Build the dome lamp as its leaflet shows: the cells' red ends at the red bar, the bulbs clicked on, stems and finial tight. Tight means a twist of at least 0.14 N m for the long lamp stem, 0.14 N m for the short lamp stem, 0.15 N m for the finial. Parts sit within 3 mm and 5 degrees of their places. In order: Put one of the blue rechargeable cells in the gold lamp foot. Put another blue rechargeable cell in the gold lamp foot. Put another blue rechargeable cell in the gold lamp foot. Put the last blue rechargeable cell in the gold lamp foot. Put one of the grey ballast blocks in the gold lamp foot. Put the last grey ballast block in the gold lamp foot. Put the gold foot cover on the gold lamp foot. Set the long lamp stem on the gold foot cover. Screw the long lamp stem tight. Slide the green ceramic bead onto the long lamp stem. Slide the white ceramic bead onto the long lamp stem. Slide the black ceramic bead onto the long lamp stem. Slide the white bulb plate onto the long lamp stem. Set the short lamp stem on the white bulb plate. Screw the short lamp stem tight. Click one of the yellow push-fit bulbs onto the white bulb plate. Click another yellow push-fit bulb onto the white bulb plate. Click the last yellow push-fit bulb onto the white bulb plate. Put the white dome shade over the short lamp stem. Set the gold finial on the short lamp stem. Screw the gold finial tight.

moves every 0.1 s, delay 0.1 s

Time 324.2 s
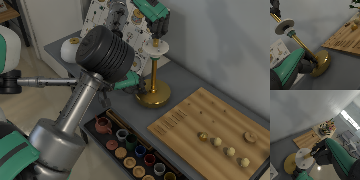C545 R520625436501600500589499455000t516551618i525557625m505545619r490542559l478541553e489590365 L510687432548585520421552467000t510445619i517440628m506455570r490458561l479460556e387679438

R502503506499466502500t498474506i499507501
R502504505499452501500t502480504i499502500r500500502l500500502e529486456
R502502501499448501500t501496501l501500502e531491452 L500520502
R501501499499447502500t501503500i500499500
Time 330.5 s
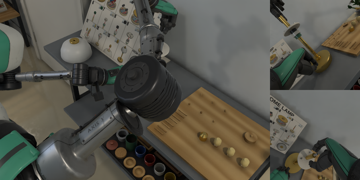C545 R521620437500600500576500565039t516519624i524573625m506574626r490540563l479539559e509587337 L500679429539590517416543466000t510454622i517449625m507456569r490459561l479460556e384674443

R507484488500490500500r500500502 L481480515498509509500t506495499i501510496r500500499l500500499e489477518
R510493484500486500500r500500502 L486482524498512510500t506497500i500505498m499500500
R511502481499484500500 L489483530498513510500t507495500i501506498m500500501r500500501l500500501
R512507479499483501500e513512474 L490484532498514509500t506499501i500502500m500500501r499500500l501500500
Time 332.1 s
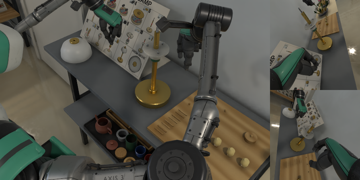C545 R541626404500600500489500599036t515521624i524572625m506572625r490540566l479539559e523608306 L481655470496600499405497530000t511456622i519450625m506456569r490459561l478460555e390643455

R505504490500491500500 Lt503500500
R503502494499495500500 Li501501500
hold
hold
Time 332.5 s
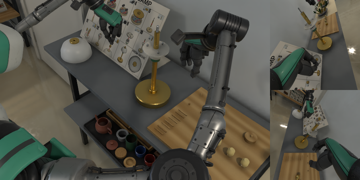C545 R543628400500600500478500598036t515521624i524572625m506572625r490540566l479539559e523610305 L481655470496600499404497529000t511456622i520449626m506456569r490459561l478460555e390643455

Lt502501500
hold
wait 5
R499499499
R498499498
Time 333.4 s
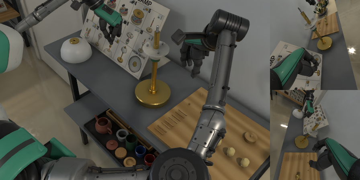C545 R543628400500600499478501598036t515521624i524572625m506572625r490540566l479539559e523610305 L481655470496600499404497529000t511457622i520450626m506456569r490459561l478460555e390643455

R498499498
L500500499
hold
L500500500
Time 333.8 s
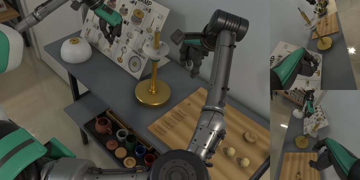C545 R542628399500600499478501598036t515521624i524572625m506572625r490540566l479539559e523610305 L481655470496600499404497529000t511457622i520450626m506456569r490459561l478460555e390643455

hold
Rt499496501i499506501m500495497
Rt499485502i497517502m499482485
Rt499474500i494525500m499472465
Rt500472498i493525498m500477458
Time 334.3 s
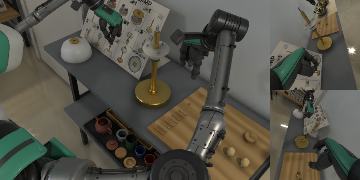C545 R542628399500600499478501598044t515513626i522584627m506560616r490540566l479539559e523610305 L481655470496600499404497529000t511457622i520450626m506456569r490459561l478460555e390643455

Rt501479497i495517496m501491469
Rm501500484
Rm500500492
Ri499502500
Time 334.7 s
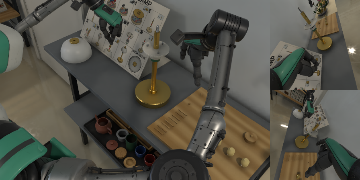C545 R542628399500600499478501598072t515488623i516605624m506545578r490540566l479539559e523610305 L481655470496600499404497529000t511457622i520450626m506456569r490459561l478460555e390643455

hold
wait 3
Lt502500500i501500500
Lt501508502i499488502m500500505r500500501
Lt501534505i500462503m499489528r499500517l502502506
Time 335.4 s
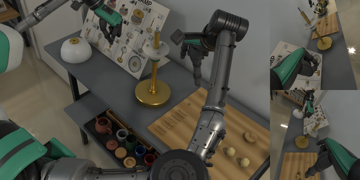C545 R542628399500600499478501598072t515487623i515606624m506544574r490540566l479539559e523610305 L481655470496600499404497529000t511457622i520450626m506456569r490459561l478460555e390643455

Lt499561497i503435493m497454545r497478546l501496532
Lt501569485i503429482m498421535r494435550l496463549
Lt502550481i502453481r495418529l487423530
Lt502526484i500477486m500459497r500428499l488421502
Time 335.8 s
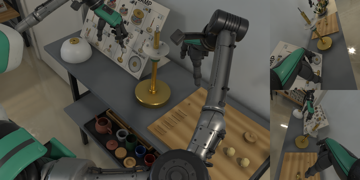C545 R542628399500600499478501598072t515487623i515606624m506544574r490540566l479539559e523610305 L481655470496600499404497529091t511511623i522393624m504417614r488441606l479458586e390643455

Li499492493m500485495l500447479
Lt500503496i500495494m500490495r503487493l501482484
Lt500501499i500495495l501494492
Li500500497m500496498l500497496
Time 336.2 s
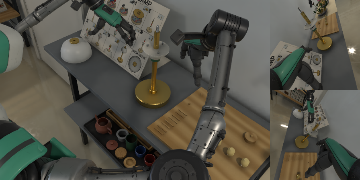C545 R542628399500600499478501598072t515487623i515606624m506544574r490540566l479539559e523610305 L481655470496600499404497529096t513537607i522371611m504374610r487370605l469379589e390643455

Lt500499500i500499497l500497496
R500500499t500503501i500491502 Li499501498
R502503498t500509502i500486502 Lt500499500
R504508497t500511501i500484501 Lt502499500
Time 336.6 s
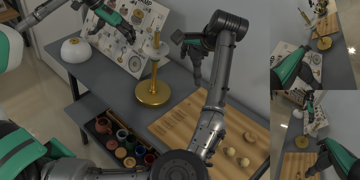C545 R542628399500600499478501598071t515488623i515604624m506544574r490540566l479539559e523610305 L481655470496600499404497529096t513537606i522370607m504370608r488370605l470377586e390643455

R508514494t500511500i500488500 Lt502500500
R512520491t499510500i500489500 Ll499498497
R515527489t499511500i500487500
R517532487501501500500t500513500i500488500e500511487
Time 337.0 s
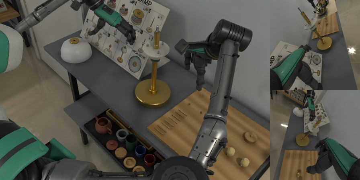C545 R546634397500600499478501598049t515501624i515586625m506544574r490540566l479539559e523613302 L481655470496600499404497529096t515536606i521370607m504370608r488370605l470377586e390643455

R519534486t500511500i500495500e499509487
R519534486t500510500i500496500
R519535486500501500500t500502500i500495500
R519534486t501512498i502482496m500500498r500500498l500500498
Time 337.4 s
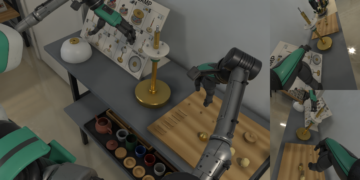C545 R554649391500600500479500598030t515515625i515576625m506543574r490540566l479539559e523618297 L481655470496600499404497529096t515536606i521370607m504370608r488370605l470377586e390643455

R519534486500501500500t500502500i500499500m501500500r499500500l500499500
R519534486t500506499i500497499r499500500l500499500
R519534486500501500500t500498501i499509502m500500501r500500501l500500501
R518532487
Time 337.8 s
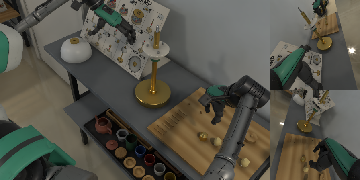C545 R562664385500600500481500598021t515521624i516569625m507543574r490540565l479539559e523623294 L481655470496600499404497529096t515536606i521370607m504370608r488370605l470377586e390643455

R515527489
R512522491
R508515494
R505509496500501500500
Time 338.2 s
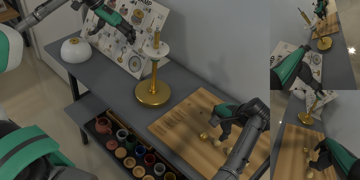C545 R569676380500600500481500598024t515520625i515573626m506543574r490540566l478539559e523626294 L481655470496600499404497529096t515536606i521370607m504370608r488370605l470377586e390643455

R502504498
hold
hold
R500499500
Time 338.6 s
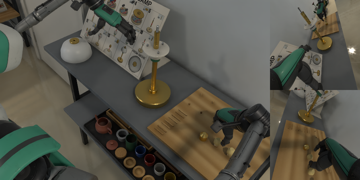C545 R571679379500600500482500598024t515520625i515573626m506543574r490540566l478539559e524627294 L481655470496600499404497529096t515536606i521370607m504370608r488370605l470377586e390643455

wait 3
R500501500t500505500i500496500
R500504500t500506500i500495500
R499508499t500506500i500495500
R499510499t499505500i499494500
R500511499501500499500t499505500i499494500e500499499
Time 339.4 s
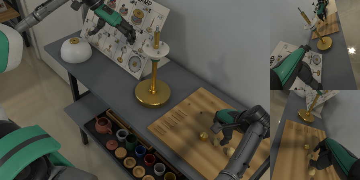C545 R571681379500600500482500598016t516525625i516569626m506543574r490540566l478539559e524628294 L481655470496600499404497529096t515536606i521370607m504370608r488370605l470377586e390643455

R500510500t500505500i500494500
R500507500t500505500i501493500
R499506499t500500499i501493500 L500500500
R500503500t501504499i501495499
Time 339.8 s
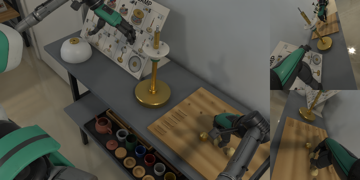C545 R571685379500600501482499598009t515529625i515563626m506543574r490540566l478539559e523628294 L481655470496600499404497529096t515536606i521370607m504370608r488370605l470377586e390643455

R500501500t501510497i501491496m500500498r500500498l501500498
Rt502516495i502487494m500500497r500500497
Ri502487495l501501497
R500496500t501515496m500500497r500500497
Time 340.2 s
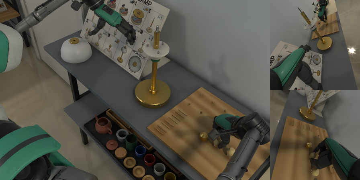C545 R571686379500600501482499598008t515530624i516561625m506544572r490540564l479539558e524628294 L481655470496600499404497529096t515536606i521370607m504370608r488370605l470377586e390643455

R500492500i502486496m500500497r500500497l501500498
R499485501m500500497l500500498
R498479502m500500497r500500497l500500498
R494474508500499500500
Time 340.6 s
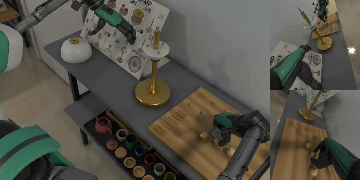C545 R571683379500600501482499598007t515531624i515562625m506544569r490540561l479540555e523627294 L481655470496600499404497529096t515536606i521370607m504370608r488370605l470377586e390643455

R489470515m500500497r500501497l500501498
R483469524499498500500
R478468531499497500500t502514496m500500497r500501498l500501498
R476468535500497500500e504485520
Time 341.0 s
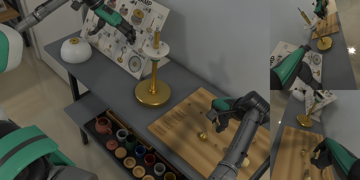C545 R565669387500600500480500598007t515531624i515562626m506544565r490541558l479541553e524623298 L481655470496600499404497529096t515536606i521370607m504370608r488370605l470377586e390643455

R475467535501497500500
R475467535500498500500m500501498r499501499l500501499
R475467535500498500500
R475467535500497500500
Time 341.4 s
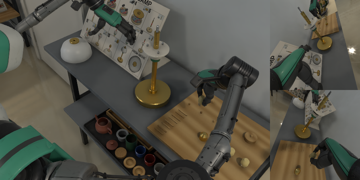C545 R555656401500600500476500597008t515530624i515562626m506544563r490541557l478541552e525618306 L481655470496600499404497529096t515536606i521370607m504370608r488370605l470377586e390643455

R475468535500497500500e497481529
R475468535500497500500
R475468535500497500500
R475468535501497500500
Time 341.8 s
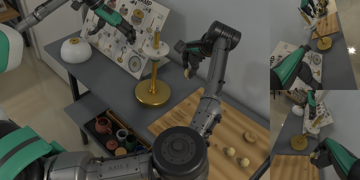C545 R543640418500600500471500596008t515530624i515562626m506545562r490542556l478542551e523609323 L481655470496600499404497529096t515536606i521370607m504370608r488370605l470377586e390643455

R475469535501498500500
R475472535500498499500e486483536
R475477534500497499500e484485535
R479486529e487492529
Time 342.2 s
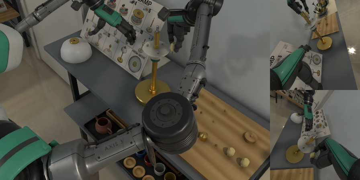C545 R532627434500600500468500595008t515530624i515562626m506545562r490542556l478542551e517603338 L481656470496600499404496529096t515536606i521370607m504370608r488370605l470377586e390643455

R485496522500498500500e490498521
R492503512
R497505504
hold
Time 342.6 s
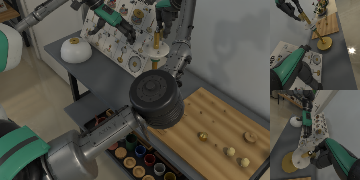C545 R526626442500600500465500594008t515530624i515562626m506545562r490542556l478542551e515602344 L481655470496600499404497529096t515536606i521370607m504370608r488370605l470377586e390642455

R500500500501500500500
hold
R499500500
hold
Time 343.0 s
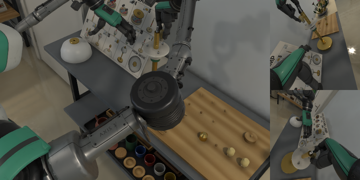C545 R526627442500600500465500594008t515530624i515562626m506545562r490542556l478542551e515602344 L481655470496600499404497529096t515536606i521370607m504370608r488370605l470377586e390643455

hold
hold
R501500500
R502500501
R502500501
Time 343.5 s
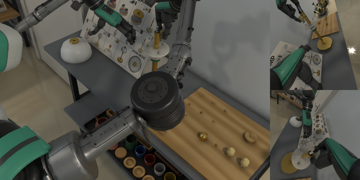C545 R527627442500600501465500594008t515530624i515562626m506545562r490542556l478542551e515603344 L481655470496600499404497529096t515536606i521370607m504370608r488370605l470377586e390642455

R502501501
R502502501
R501504501
R500505500
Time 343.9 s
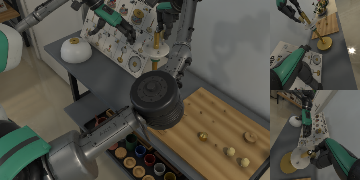C545 R527628443500600500465500594008t515530624i515562626m506545562r490542556l478542551e515603345 L481655470496600499404497529096t515536606i521370607m504370608r488370605l470377586e390642455

R500505499
R500505499
R499505500
R499505500
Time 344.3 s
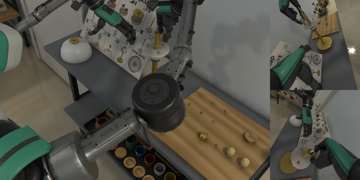C545 R527630443500600501465500594008t515530624i515562626m506545562r490542556l478542551e515604344 L481655470496600499404497529096t515536606i521370607m504370608r488370605l470377586e390643455

R500505500
R500504499
R500503499
hold
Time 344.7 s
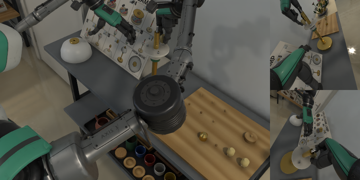C545 R527632443500600501465499594008t515531624i515562626m506545562r490542556l478542551e516605344 L481655470496600499404497529096t515536606i521370607m504370608r488370605l470377586e390642455

hold
R500500500
hold
hold
hold
R500500500
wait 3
R500501500t500511497i502488496r500501499
R500502500500499500500t500504499i501495499r500501500
R500502500500498500500t500499500i500501500r500499500
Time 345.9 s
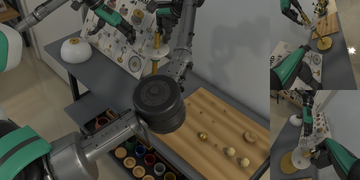C545 R527632443500600501465500594008t515530624i515562626m506545562r490542556l478542551e516605344 L481655470496600499404497529096t515536606i521370607m504370608r488370605l470377586e390642455

R500501500t500499500i500501500r500499500
R500495500500499500500t500498500i499502500
R501486499t500498500i499502500
R502476496500501500500t500495500i500506500m500500501r500500501l500500501
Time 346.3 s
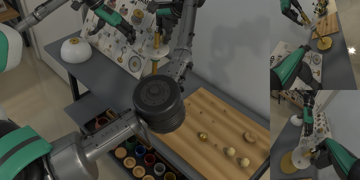C545 R528630443500600501463500593012t515528624i515564626m506545562r490542556l478542551e515605345 L481656470496600499404497529096t515536606i521370607m504370608r488370605l470377586e390643455

R505472491500503500500t500491500i500510500m500499505r500499502l501498503
R511481482500506500500t500493500i500508500m500497506r500499506l501497504
R519496473500508500500m500499509r500499504l500499504e510497471
R525512466500510500500r500500503l500499502e515503461
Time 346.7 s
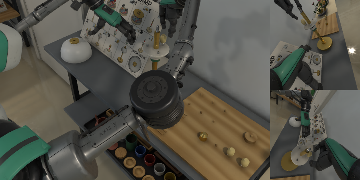C545 R530622439500600500468500595022t515521624i515573626m506543566r490541559l479540554e515602343 L481655470496600499404497529096t515536606i521370607m504370608r488370605l470377586e390642455

R527523462500512500500m500501505r500500502l500500502e516509455
R526529462500512500500r500500502
R525531462500512500500m500500502r500500502l500500503
R525532463499511500500r500500502
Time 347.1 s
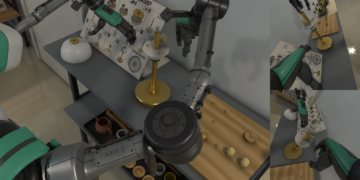C545 R543632421501600501486499599024t515520624i515574626m506543573r490540563l478539557e523607319 L481656470496600499404497529096t515536606i521370607m504370608r488370605l470377586e390643455

R525531463499511501500r500500502
R526531463500512501500r500500502l501500501e501513465
R526532463500512500500r500500502
R525531463500511500500
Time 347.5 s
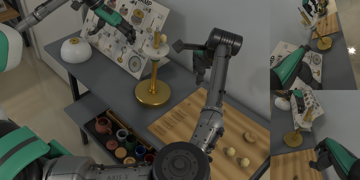C545 R554646405500600500505500600024t515520624i515574626m506543574r490540565l478539559e524614303 L481656470496600499404497529096t515536606i521370607m504370608r488370605l470377586e390643455

R525531463500511500500
R526531463500512500500
R526531463500512500500
R525531463499512500500
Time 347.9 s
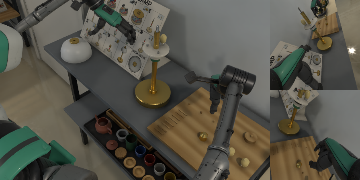C545 R564659391500600501520499598024t515520624i515574626m506543574r490540566l479539559e523620293 L481655470496600499404497529096t515536606i521370607m504370608r488370605l470377586e390643455

R525531464499511500500
R523529467500510500500
R519526472500509500500
R513520481500506499500
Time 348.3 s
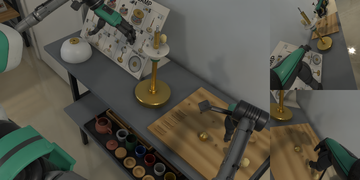C545 R575672375500600500536500593024t515520624i515574626m506543574r490540566l479539559e520626284 L481655470496600499404497529096t515536606i521370607m504370608r488370605l470377586e390643455

R507513489500503499500
R503505495
R500501499500501500500
hold
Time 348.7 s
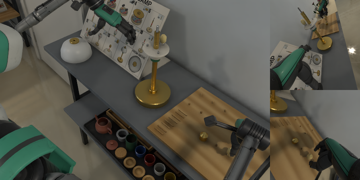C545 R579679369500600500542500591024t515520624i515574626m506543574r490540566l479539559e518628282 L481655470496600499404497529096t515536606i521370607m504370608r488370605l470377586e390643455

hold
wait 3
R500501500t500505500i500493499
R500504500
R500508500i500493500
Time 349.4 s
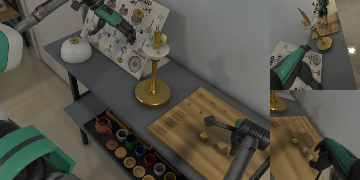C545 R579679369500600500542500591018t515523624i515569625m506543574r490540566l479539559e518628282 L481655470496600499404497529096t515536606i521370607m504370608r488370605l470377586e390643455

R499510500t500504500i500496500
R499511500t500504500i500496500
R499511500499499500500t500504500i500494500
R500508500t500504500
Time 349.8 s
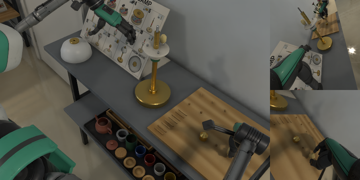C545 R579684369500600500542500591013t515527624i515565625m507543574r490540566l479539559e519628282 L481655470496600499404497529096t515536606i521370607m504370608r488370605l470377586e390643455

R500505500500500500500t500504500i501495500
Rt500502500
Rt500506498i501491497m500500498r500500499l500500499
Rt501512496i502486495m500500497r500500497l500500497
